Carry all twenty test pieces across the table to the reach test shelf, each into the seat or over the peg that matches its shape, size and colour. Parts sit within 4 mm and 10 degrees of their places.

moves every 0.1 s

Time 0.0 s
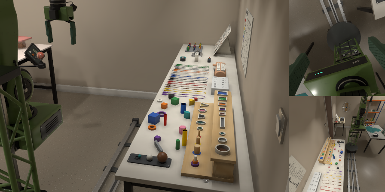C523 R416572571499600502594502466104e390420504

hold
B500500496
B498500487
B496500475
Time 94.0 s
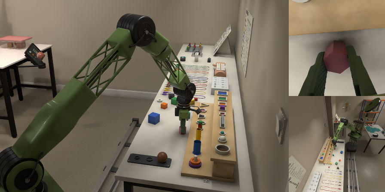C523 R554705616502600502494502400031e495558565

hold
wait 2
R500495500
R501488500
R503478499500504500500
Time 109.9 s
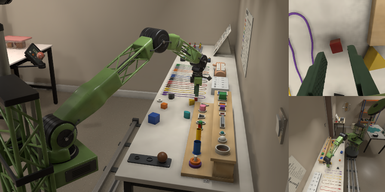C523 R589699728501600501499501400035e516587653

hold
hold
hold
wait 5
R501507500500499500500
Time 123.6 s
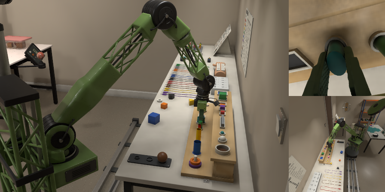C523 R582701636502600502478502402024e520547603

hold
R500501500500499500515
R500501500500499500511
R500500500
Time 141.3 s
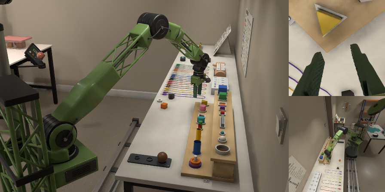C523 R584689706502600501441502419047e512566639

R460502536500485500496
R460505536500486500500
R460505535500486500500
R460505535500485500500
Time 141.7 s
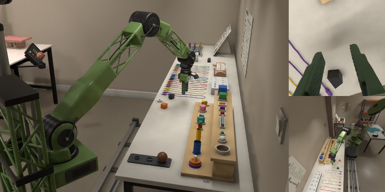C523 R566691721502600501461502408043e502565649

R461505534500485500500
R465507531500488500500
R471509525500492501500
R480509517500496501500
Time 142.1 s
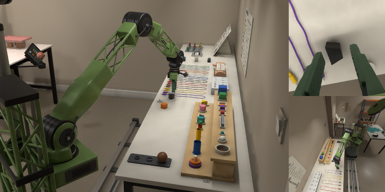C523 R551694735502600501478502402043e494567658

R490508509
R496504503
hold
hold
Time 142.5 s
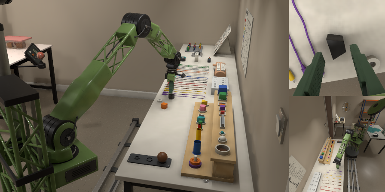C523 R548696737502600501479502402043e492569659

R500500500
R500502500
R500508500
R500516499
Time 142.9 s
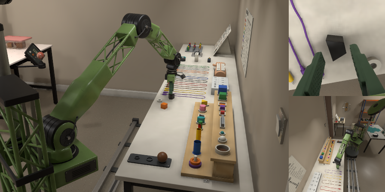C523 R548697737501600501479502402043e493569660

R500520499
R500519500
R500513500
R500507500
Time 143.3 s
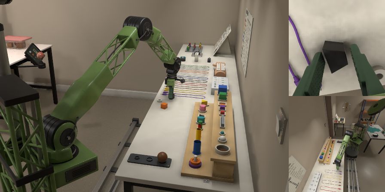C523 R548706737501600501479502402043e494573662

R500503500
hold
hold
R500500500500500500476
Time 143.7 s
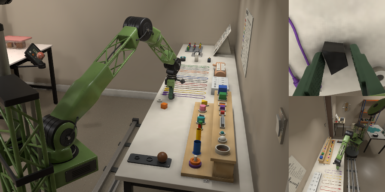C523 R548706737501600501479502402043e494574662

R500500500
hold
hold
hold
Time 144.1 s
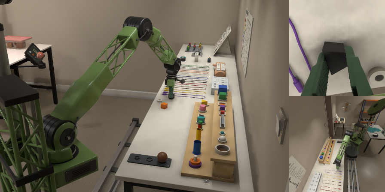C523 R548706737501600501479502402027e494574662

hold
hold
R500500500500500500490
hold
hold
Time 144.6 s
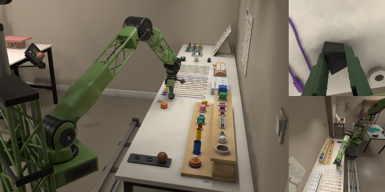C523 R548706737501600501479502402026e494574662

hold
hold
R501492500
R502485497500499500500
R507483484500496500500
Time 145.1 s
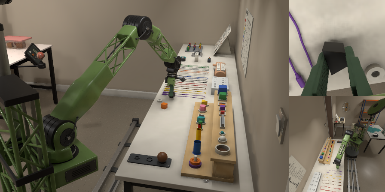C523 R548702735502600501481502402026e494572661

R514486470500492500500
R519488459500483500500
R522489453500475500500
R522490451500471500500
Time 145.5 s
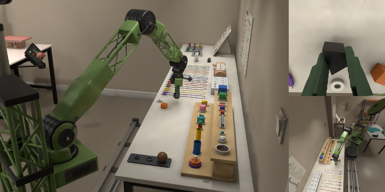C523 R557697716501600503510502401026e498563650

R523491451500470500500
R523492451499470500500
R523492451499469500500
R523491451499469500500
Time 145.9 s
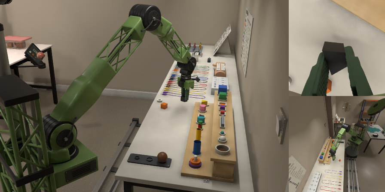C523 R567693694500600503555502416026e504555636

R523490450500470500500
R523491450500470500500
R523492450499469500500
R524494451499469500500
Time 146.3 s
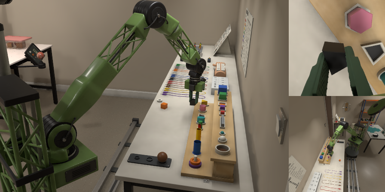C523 R578689672499600502587502450026e509550622

R523497452500472500500
R520507459500479500500
R516514468500487500500
R510516482499493500500
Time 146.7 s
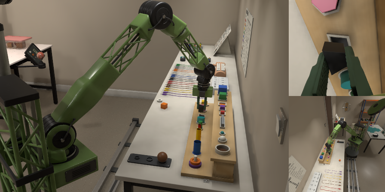C523 R586693655498600502597503476026e516549612

R504513493
R500507499
hold
hold
